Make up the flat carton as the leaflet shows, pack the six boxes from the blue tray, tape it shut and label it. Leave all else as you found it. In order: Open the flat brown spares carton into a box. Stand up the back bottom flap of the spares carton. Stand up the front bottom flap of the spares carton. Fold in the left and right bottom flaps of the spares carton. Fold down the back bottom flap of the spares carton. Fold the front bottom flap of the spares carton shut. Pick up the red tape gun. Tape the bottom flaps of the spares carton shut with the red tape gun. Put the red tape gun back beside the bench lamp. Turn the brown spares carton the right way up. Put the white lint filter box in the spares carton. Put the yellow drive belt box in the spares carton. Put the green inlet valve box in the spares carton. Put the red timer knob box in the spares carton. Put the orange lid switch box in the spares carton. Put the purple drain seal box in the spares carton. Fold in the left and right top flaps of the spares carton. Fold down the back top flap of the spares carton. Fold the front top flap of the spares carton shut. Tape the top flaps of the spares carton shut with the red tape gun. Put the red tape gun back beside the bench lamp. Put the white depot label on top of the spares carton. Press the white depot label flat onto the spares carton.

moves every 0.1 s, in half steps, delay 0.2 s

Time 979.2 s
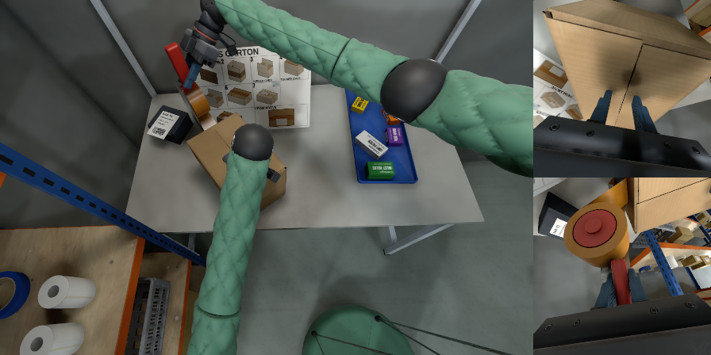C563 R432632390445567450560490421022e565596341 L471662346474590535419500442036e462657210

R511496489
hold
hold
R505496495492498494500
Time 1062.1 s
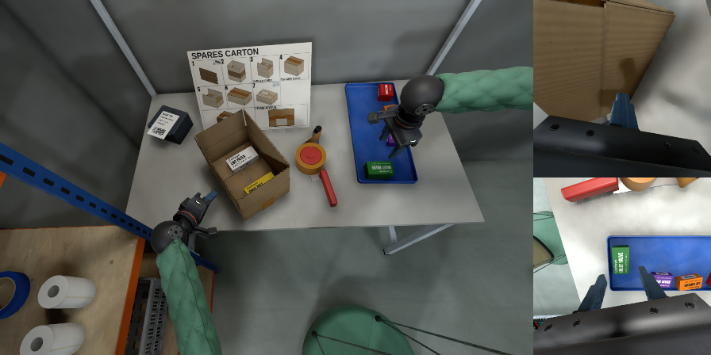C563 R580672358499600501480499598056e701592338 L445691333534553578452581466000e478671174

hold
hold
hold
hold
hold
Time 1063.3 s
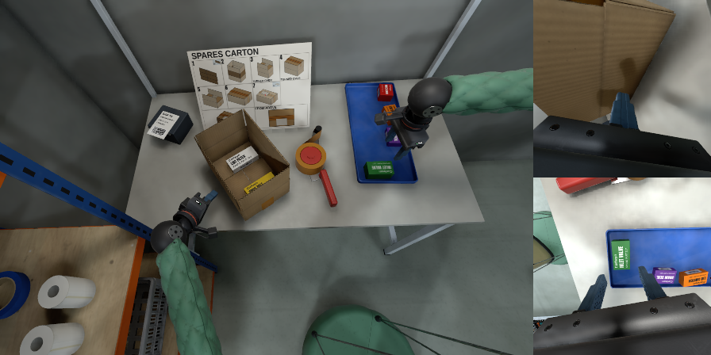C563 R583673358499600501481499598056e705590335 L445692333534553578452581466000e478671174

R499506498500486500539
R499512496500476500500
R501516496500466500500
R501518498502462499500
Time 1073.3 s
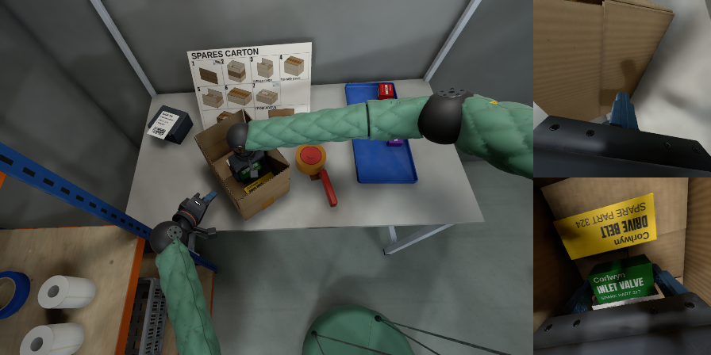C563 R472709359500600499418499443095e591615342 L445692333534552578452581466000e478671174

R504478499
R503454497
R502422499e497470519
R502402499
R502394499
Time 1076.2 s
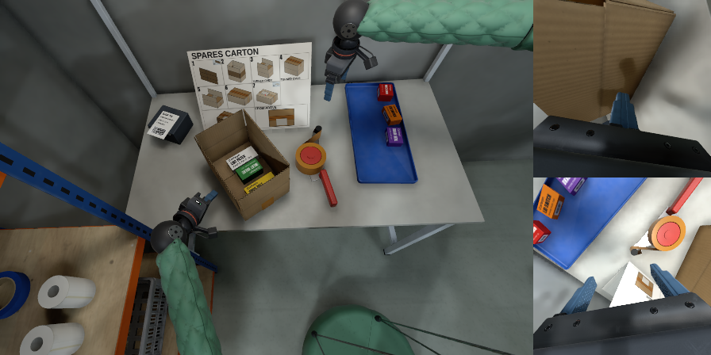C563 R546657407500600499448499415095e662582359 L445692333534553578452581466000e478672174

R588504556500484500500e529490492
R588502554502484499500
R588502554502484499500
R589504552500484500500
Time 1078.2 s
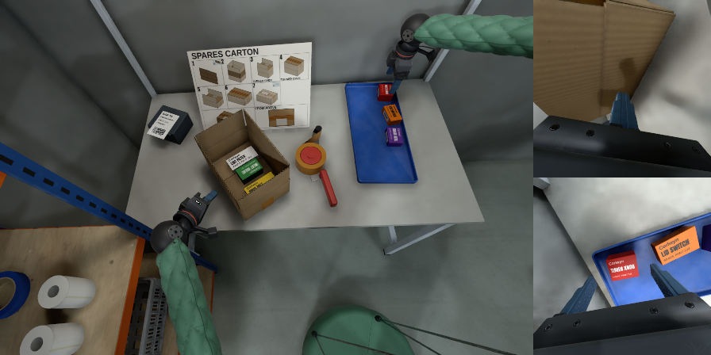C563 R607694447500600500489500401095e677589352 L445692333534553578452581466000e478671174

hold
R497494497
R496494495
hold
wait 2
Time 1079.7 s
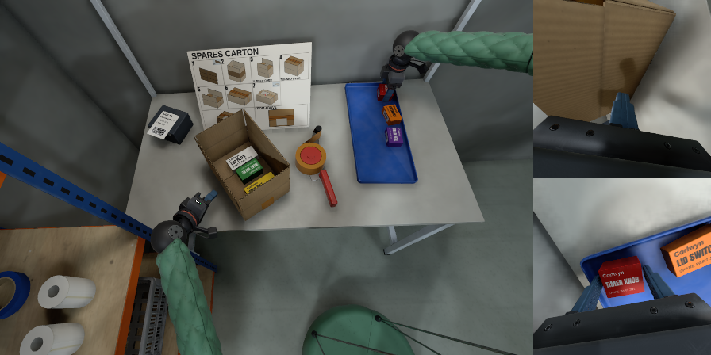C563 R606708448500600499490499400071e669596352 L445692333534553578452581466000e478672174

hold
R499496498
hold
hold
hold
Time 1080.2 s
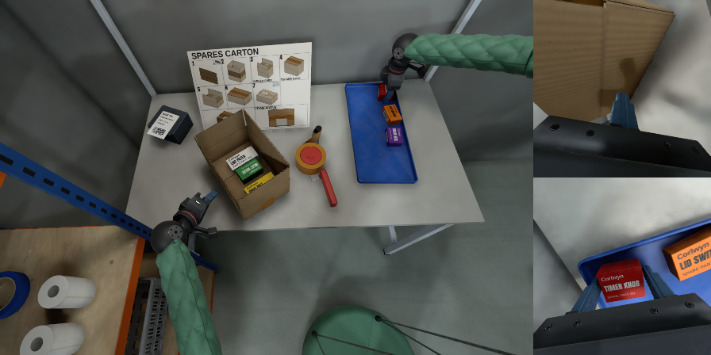C563 R606710447500600500490500400071e669597351 L445692333534553578452581466000e478672174

R499494496500500500460
R499494496500500500460
R499496498500502500460
R501496498500502500490
R501496496500500500490
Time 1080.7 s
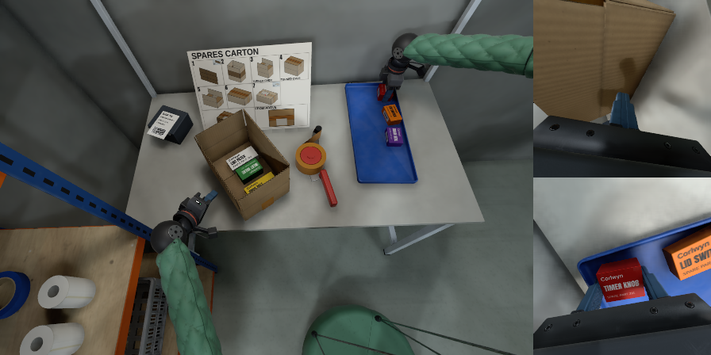C563 R606710447500600499490499400058e669597352 L445692333534553578452581466000e478672174

R499496496502500499490
hold
R499496498500500500500
hold
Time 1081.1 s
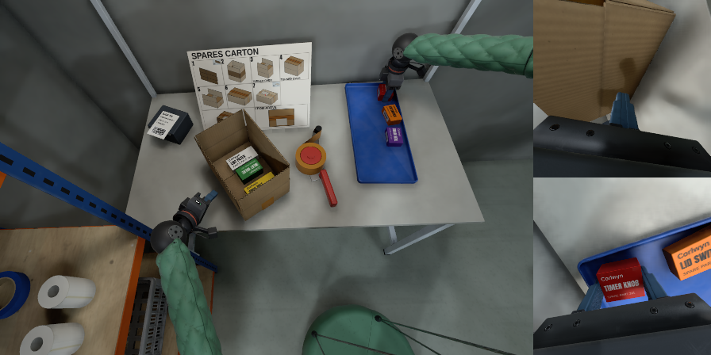C563 R606710447500600500489500401058e669597351 L445692333534553578452581466000e478672174

hold
hold
R499476496
R496452495
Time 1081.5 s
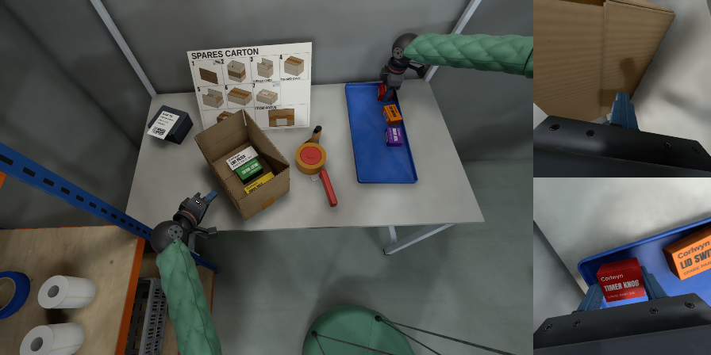C563 R606710448500600499489499401058e669597351 L445692333534553578452581466000e478672174

R492420492500502500500
R479402485500506500500
R467394480500510500500e509460510
R455402473500514500500
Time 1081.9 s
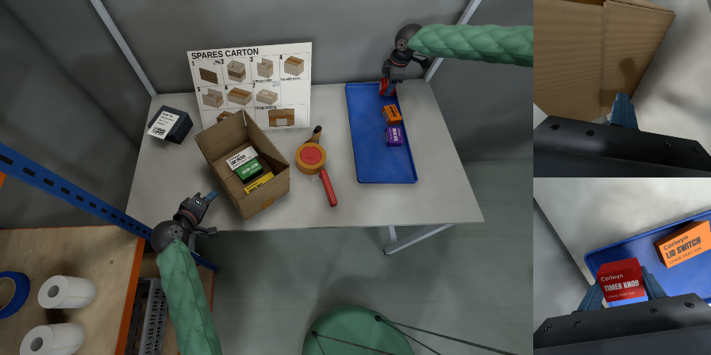C563 R604695446500600500487500401058e676590352 L445692333534553578452581466000e478672174

R441416469498516501500
R432430463498516501500
R420446458499516498500
R414462453500516500500e455500519
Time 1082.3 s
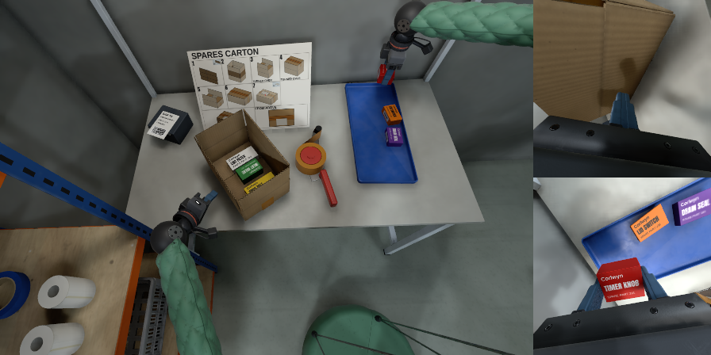C563 R594679441500600500477500403058e678584353 L445692333534553578452581466000e478671174

R407466449500516500500
R407468449500516500500
R409470451500516500500
R411470450498516501500e442508516
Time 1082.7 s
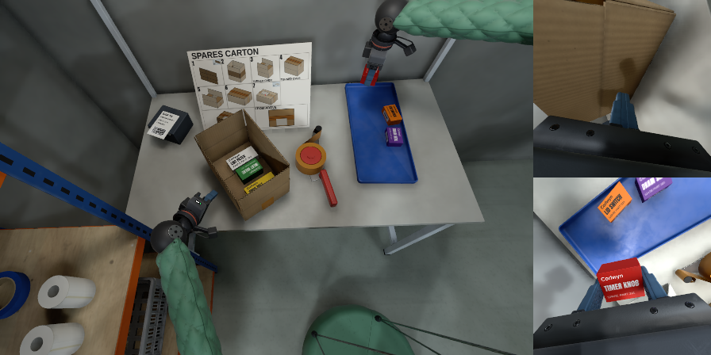C563 R576671431501600500466500406058e674582355 L445692333534553578452581466000e478671174

R409470451498516501500
R410470453500514500500
R410472453500514500500
R411470450500516500500e429506514
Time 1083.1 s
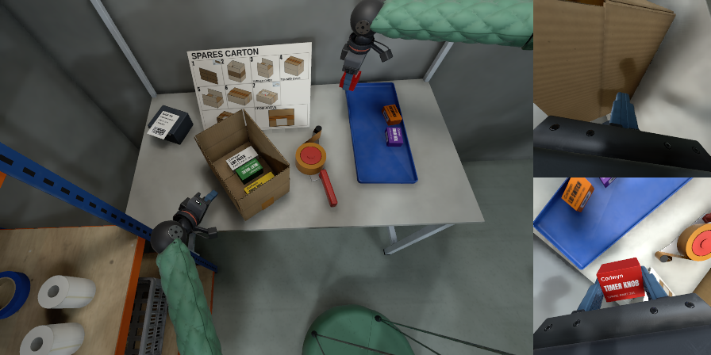C563 R556665420500600499454499411058e664583358 L445692333534553578452581466000e478672174

R409472449500516500500
R405472450501514502500
R404474448500514500500e416510511
R407472451500516500500
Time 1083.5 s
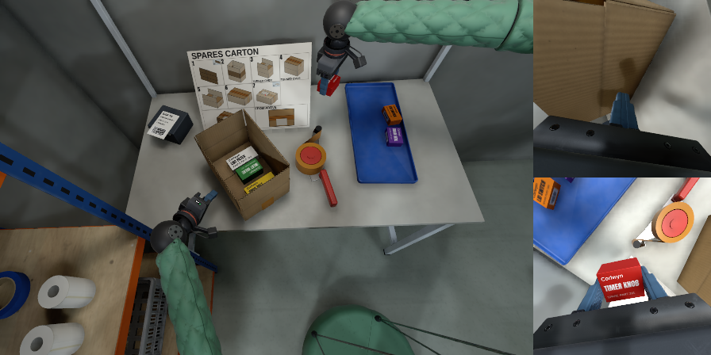C563 R534659409500600499443499418058e649585360 L445692333534553578452581466000e478671174

R407472451500516500500
R409472449500516500500e412506504
R408472447500516500500
R411474448500514500500
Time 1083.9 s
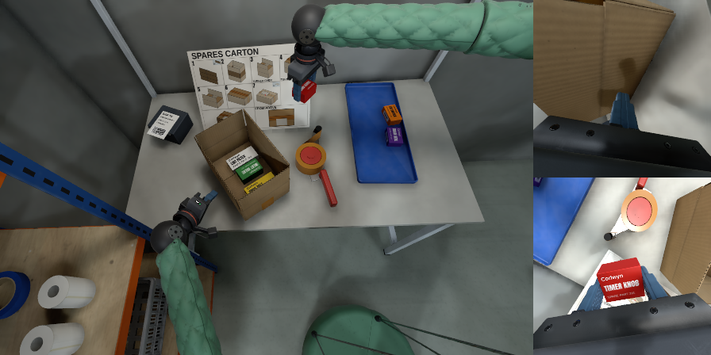C563 R516655400500600499435499424058e638585362 L445692333534553578452581466000e478672174

R409482449501514502500e407506493
R406488447501514502500
R409492449502512499500
R407496449500512500500
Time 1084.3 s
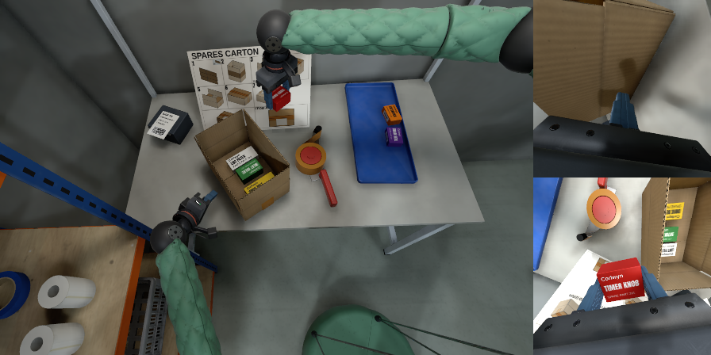C563 R496651388500600499427499432058e621586361 L445691333534552578452581466000e478672174

R405496452501512502500e397508479
R410500453501512502500
R422506458502510499500
R440516465500508500500
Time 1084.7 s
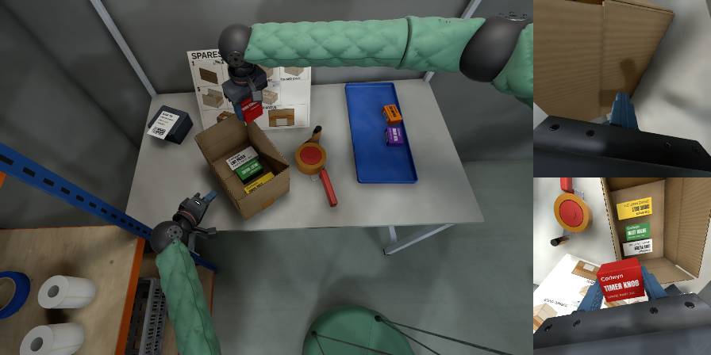C563 R475651378500600499421499439058e602587358 L445692333534552578452581466000e478671174

R466522476
R492530492501502502500
R506556500e481524485
R508586498
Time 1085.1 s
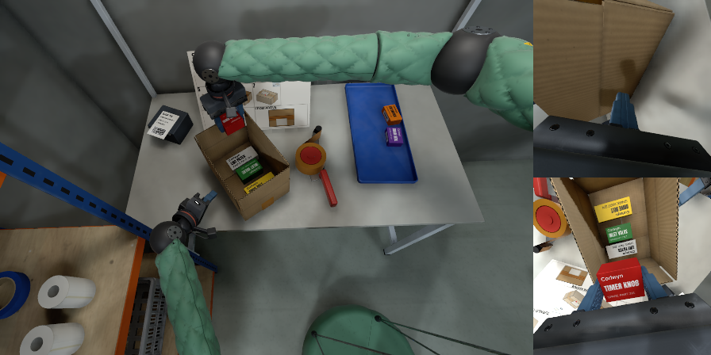C563 R464655371500600499418500443058e589590354 L445692333534552578452581466000e478671174

R502600499
R498602501e464546468
R500600500
R501592498
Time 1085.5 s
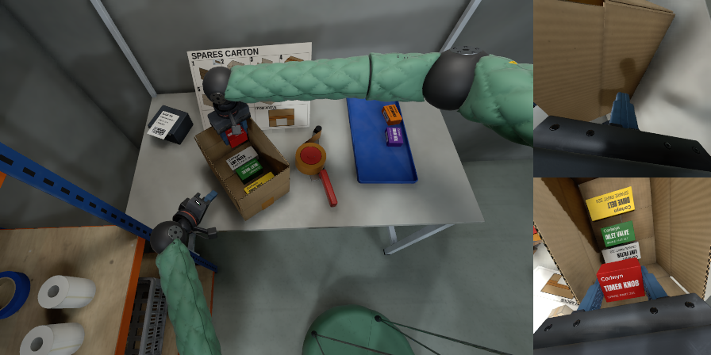C563 R464674371500600499418499443058e587597350 L445692333534552578452581466000e478671174

R505580496
R508566500
R506550498e471520477
R501530498
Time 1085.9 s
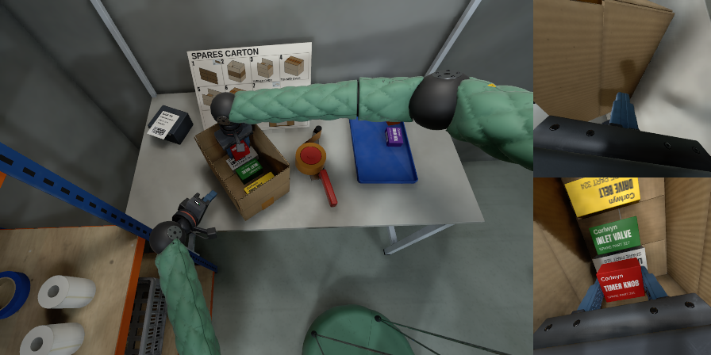C563 R464694372500600499418500443058e584606344 L445692333534552578452581466000e478671174

R501514498
hold
hold
hold
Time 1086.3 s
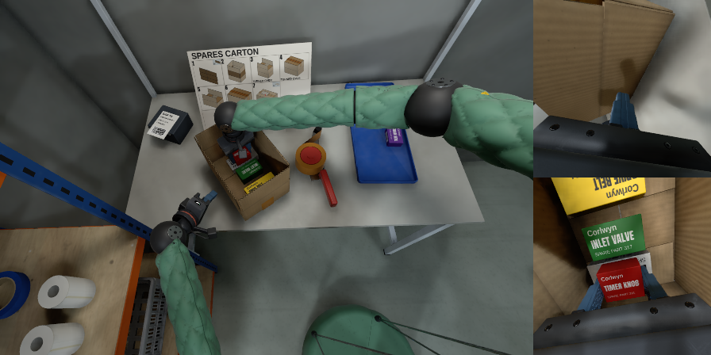C563 R464701371500600499418500443058e582609342 L445692333534552578452581466000e478671174

hold
R504496501
R507496502
hold
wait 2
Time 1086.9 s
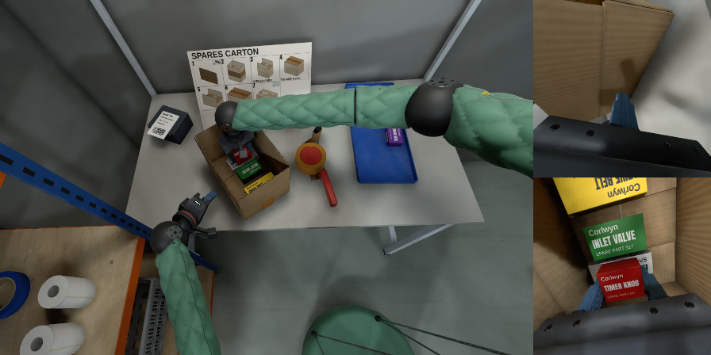C563 R464701372500600499418500443058e582609342 L445692333534552578452581466000e478671174

R504498499500500500533
hold
hold
hold
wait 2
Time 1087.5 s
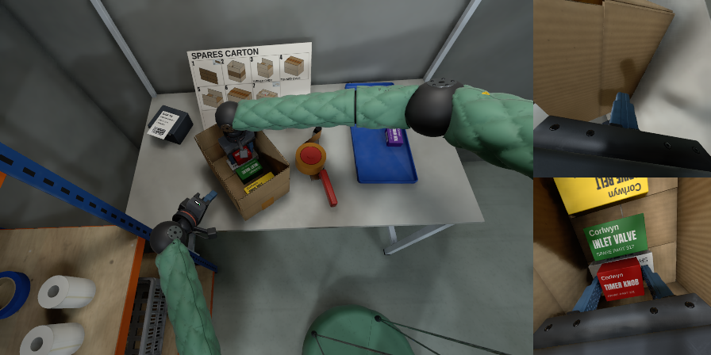C563 R464701372500600499418500443079e582609342 L445692333534552578452581466000e478671174

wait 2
R501478498
R501458498
R504434499
R504418499
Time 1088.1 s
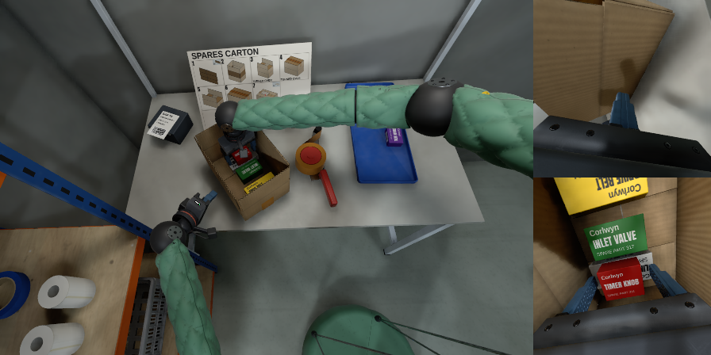C563 R464700372500600499418500443091e583609343 L445692333534552578452581466000e478671174

R502410499e497462518
R501410498
R501412498
R501410498
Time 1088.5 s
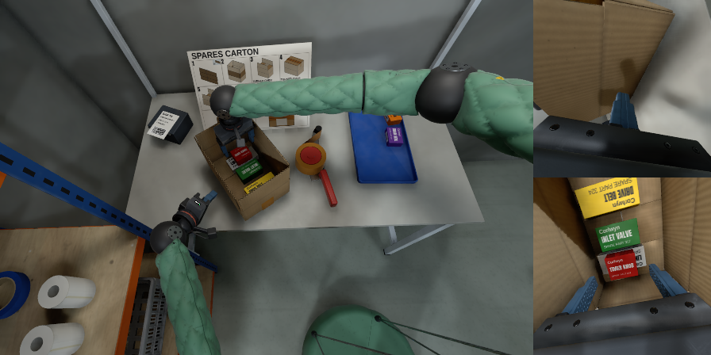C563 R464684372500600500418500443091e586602348 L445692333534552578452581466000e478671174

R505412496e494464514
R510416497
R533430507500496500500
R562446520500490500500
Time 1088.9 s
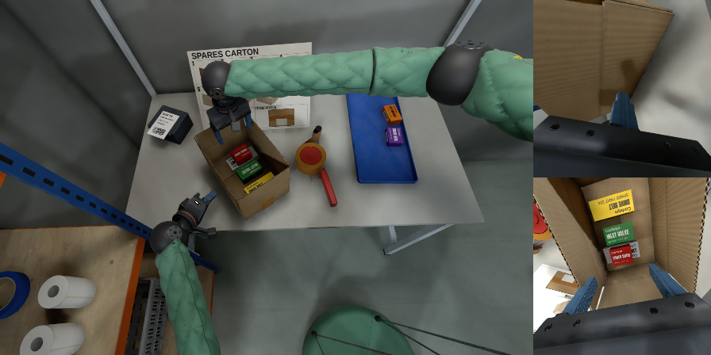C563 R464665371500600500418500443091e589594352 L445692333534552578452581466000e478671174

R587472528500486500500
R598492531498484501500e574494519
R602498530498484499500
R599496526499484498500
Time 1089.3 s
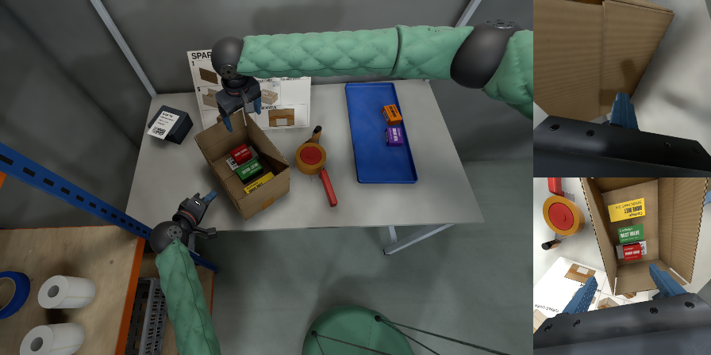C563 R476654375500600500422500438091e601590357 L445692333534552578452581466000e478672174

R599496526500484500500
R595500529500484500500e574494506
R596508531500482500500
R596514531500480500500
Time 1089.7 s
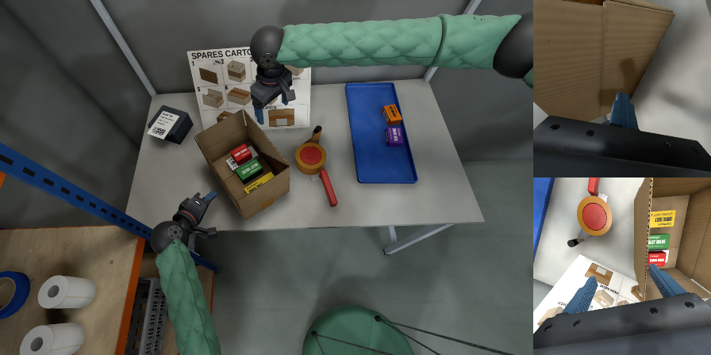C563 R497654382500600500430499429091e621588361 L445692333534552578452581466000e478672174

R596520531499480498500
R595520529499478498500e563496497
R595520529500478500500
R594518530500478500500
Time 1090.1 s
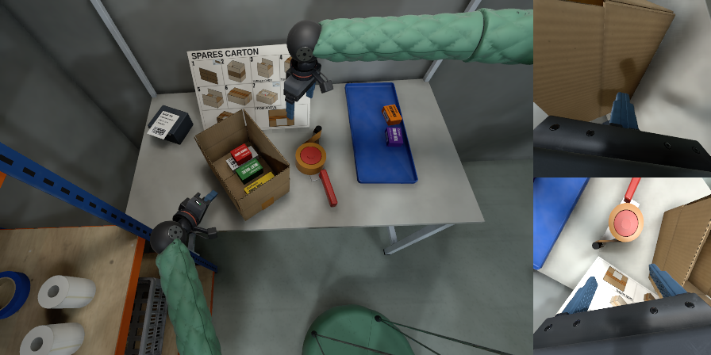C563 R518657389500600500441500419091e640587361 L445692333534552578452581466000e478671174

R593520528500478500500
R593522528500478500500e555494489
R593520528500478500500
R593518528500478500500
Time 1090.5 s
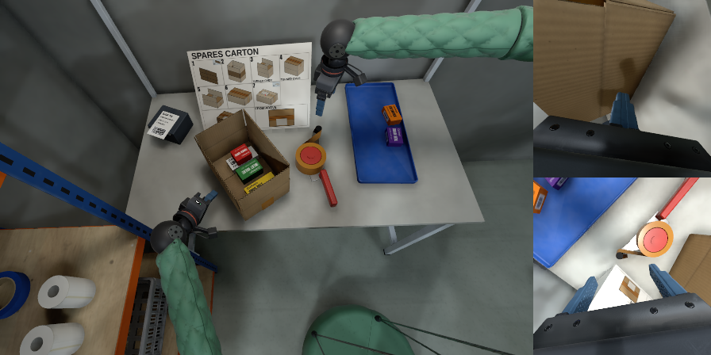C563 R538662396500600500455500411091e657585359 L445692333534553578452581466000e478672174

R595522527499478498500
R593522528499478498500e546492485
R595522527500478500500
R595522527502478499500
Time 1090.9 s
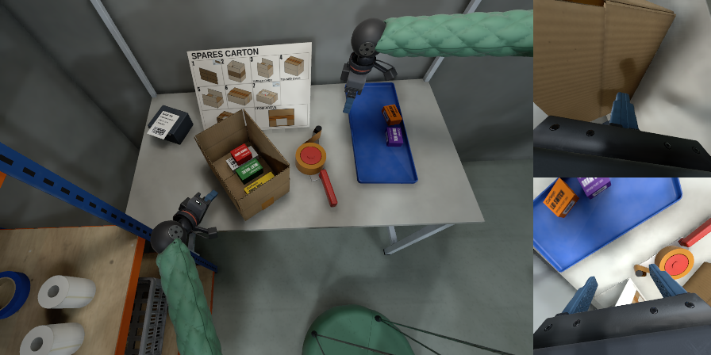C563 R561668404500600499473499404091e676582354 L445692333534553578452581466000e478671174

R597522527502478499500
R595522527500478500500
R589526527500478500500e530496488
R584536524500478500500
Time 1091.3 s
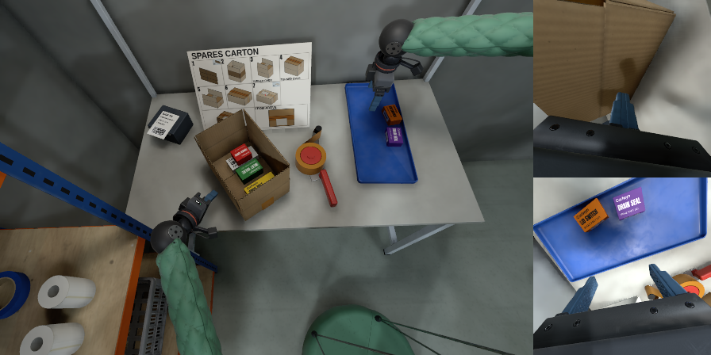C563 R580673410500600500488500401091e686581350 L445692333534553578452581466000e478671174

R572550521500478500500
R561568516502478499500
R549582513502480499500
R541586511500482500500e476534503
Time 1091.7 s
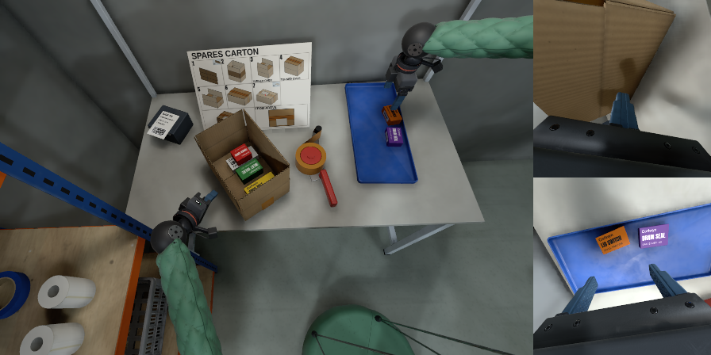C563 R598682417500600499505499400091e693580347 L445691333534553578452581466000e477672174

R525580508
R509566502502496499500
R503550497
R503532497
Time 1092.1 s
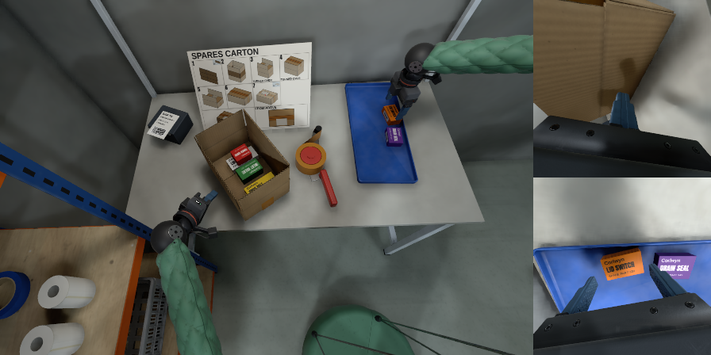C563 R606700420500600499517499401091e692586346 L445692333534553578452581466000e477672174

R499514498
hold
hold
hold
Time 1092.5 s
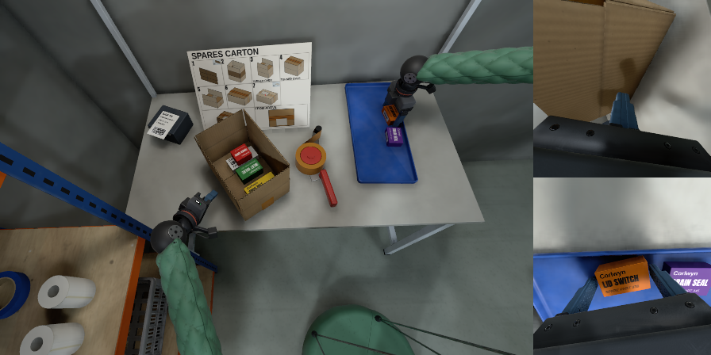C563 R607709420500600500517500402091e689590346 L445692333534553578452581466000e477672174

hold
hold
R496496495
hold
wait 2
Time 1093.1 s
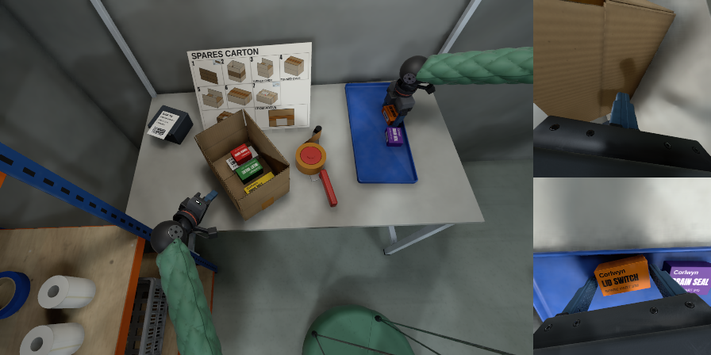C563 R606709420500600500517500402091e689590346 L445692333534553578452581466000e477672174

R499496498500500500460
R499496498500500500460
R499496498500500500460
R499496498500500500490
R499496496500500500490
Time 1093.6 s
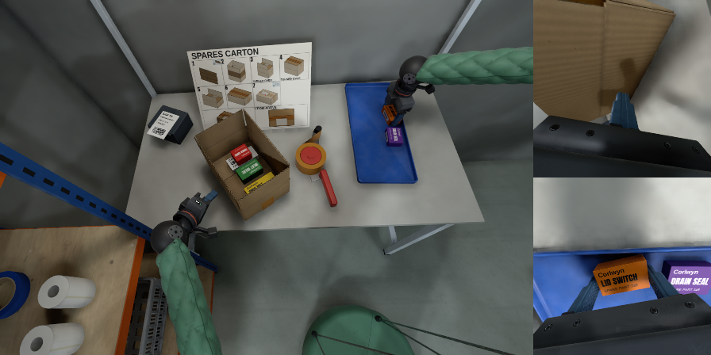C563 R606709420500600500517500402075e689590346 L445692333534553578452581466000e477672174

R499496496500500500490
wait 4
R501476498
R501452498
R494424493502504499500
